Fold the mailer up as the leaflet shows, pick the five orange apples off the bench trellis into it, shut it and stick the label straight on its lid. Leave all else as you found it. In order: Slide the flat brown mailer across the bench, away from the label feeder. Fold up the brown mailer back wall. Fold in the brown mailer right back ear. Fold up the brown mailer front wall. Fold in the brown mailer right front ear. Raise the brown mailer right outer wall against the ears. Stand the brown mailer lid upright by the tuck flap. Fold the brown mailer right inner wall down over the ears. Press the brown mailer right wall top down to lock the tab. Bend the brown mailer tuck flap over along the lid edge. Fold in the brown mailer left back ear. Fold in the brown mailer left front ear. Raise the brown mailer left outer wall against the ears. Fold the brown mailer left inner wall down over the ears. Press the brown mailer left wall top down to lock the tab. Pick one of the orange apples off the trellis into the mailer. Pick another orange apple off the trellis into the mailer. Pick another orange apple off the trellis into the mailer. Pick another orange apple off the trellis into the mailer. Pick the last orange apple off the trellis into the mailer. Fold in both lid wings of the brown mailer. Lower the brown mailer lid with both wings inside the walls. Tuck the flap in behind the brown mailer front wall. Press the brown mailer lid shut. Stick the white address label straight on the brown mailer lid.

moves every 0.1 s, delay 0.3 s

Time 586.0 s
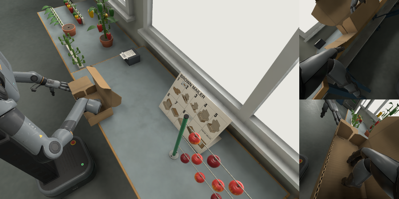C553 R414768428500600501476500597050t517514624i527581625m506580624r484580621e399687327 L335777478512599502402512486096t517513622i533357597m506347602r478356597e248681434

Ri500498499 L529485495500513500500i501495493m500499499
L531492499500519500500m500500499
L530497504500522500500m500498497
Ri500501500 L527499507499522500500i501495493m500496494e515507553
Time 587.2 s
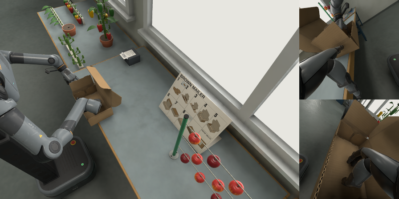C553 R414768428500600500476500597049t517514624i526579624m506580624r484580621e399687327 L366764482509599494421511560096t517513622i534353591m506347602r478356597e267686477

L504473501i500500501
L503479501499500500500i500503504
Ri500501500 L502490501i499504506
Li499505507m500495493
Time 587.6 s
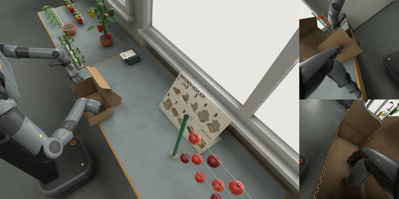C553 R414768428500600500476500597049t517514624i526579625m506580624r484580621e399687327 L369753483507599493429510570096t517513622i534351588m506348603r478356597e270684483

Lm500495493
Ri500501500 Lm500495493
Ri500502500 Lm500495493
Rt499505500 Lm500495493
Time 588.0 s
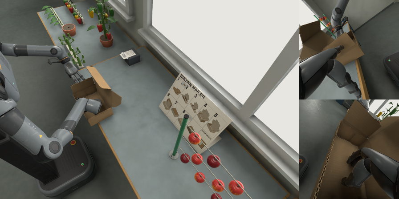C553 R414768428500600500476500597049t517514624i526579625m506580624r484580621e399687327 L369751483508599493429511570096t517513622i533356596m506346600r478356597e269683483

Lm500495493
L502502500m500495493
Lm500496494
Lm500498497
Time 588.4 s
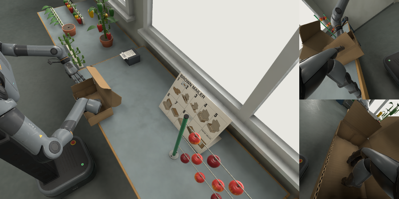C553 R414768428500600500476500597049t517514624i527580625m506580624r484580621e399687327 L369751483508599492429511570096t517513622i533357596m506342595r478356597e269683483

Lm500502503
Rt498504500 Lt500498501i499504505m500514516r501508508
L504497500t500499500i497529523m500566532r504536523
L506493498500501500500i496533525m500564528
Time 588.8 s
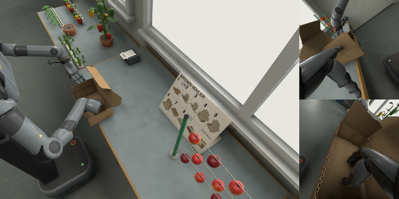C553 R414768428500600500476500597049t517514624i527580625m506580624r484580621e399687327 L369751483508599492429511570096t517513622i533357597m506340591r478356597e270683483

L508490498499501499500m500551513
L508489497499501499500i498518509m500508502r501509504
L508489497499501499500i499512504m500491500
L508490497499501499500t500501500i499509503m500487500r500502501
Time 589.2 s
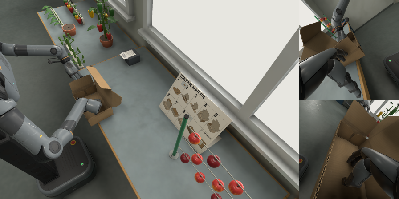C553 R414768428500600500476500597049t517514624i527580625m506580624r484580621e399687327 L371748482509599492430512570096t517513622i530388621m506404624r482390619e270683484

L508490498498501499500i500499500m500489499
L508490498i500495499m500493499
L508490497499501500500m500495499
L508490497499501499500
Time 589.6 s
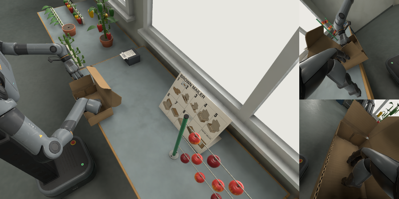C553 R414768428500600500476500597049t517514624i527580625m506580624r484580621e399687327 L374743481510599490431514571096t517513622i529399625m506395625r482393621e271683485

L508489497499501499500e504502499
L508489498499501499500
L511494495497502498500m500499500
L514500491496503497500
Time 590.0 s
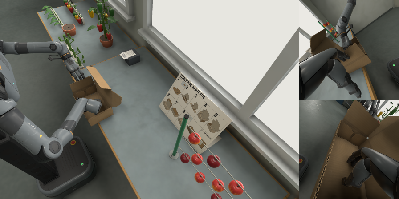C553 R414768428500600500476500597049t517514624i527580625m506580624r484580621e399687327 L377738479511599489432516572096t517513622i529396624m506391624r482393621e272683485

Rt499504500 L515505488495503496500m500500501
L515508487494503496500m500501500
L513511487494503496500
L512513487495503495500
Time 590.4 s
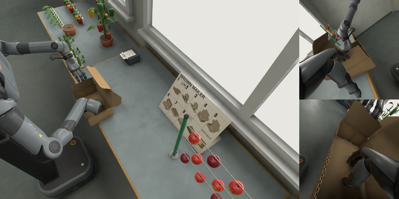C553 R414768428500600500476500597049t517514624i527580625m506580624r484580621e399687327 L382737475516597483436523573096t517513622i529396624m506391625r482393621e276685485

L510517489495503495500m500499500
Ri500501500 L508520491494502496500
Ri500500501 L505521495494501497500m500499500
Ri500500501 L503523498495501497500
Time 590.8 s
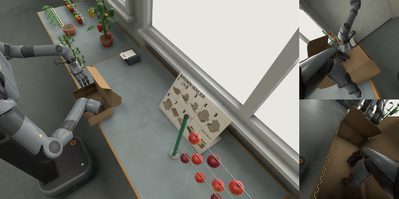C553 R414768428500600500476500597050t517514624i527580625m506580624r484580621e399687327 L386742469522594474442534574096t517513622i529396624m506393624r482393621e281689482

Ri500499500 L501522501498501498500
Ri500500499 L499520503500501500500m500503501
L499514504500501500500m500504501
Li500499500m500504501
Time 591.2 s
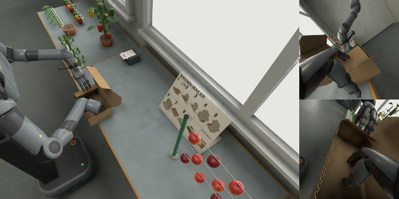C553 R414768428500600501476499597049t517514624i527580625m506580624r484580621e399687327 L387751467526590466445543572096t517513622i529395624m506389624r482393621e284692479

L501503501m500504501
Lm500504501
hold
Lm500505501
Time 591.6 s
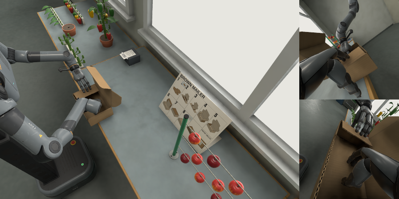C553 R414768428500600500476500597049t517514624i527579624m506580624r484580621e399687327 L387754468527590466446544572096t517513622i529393623m506391624r482393621e286692479

hold
Lt500495501i499510501m500507500r500505500
L502501500t500490502i499515502m500512500r501510500
L502501499t500488501i499516501m500512500r501512500
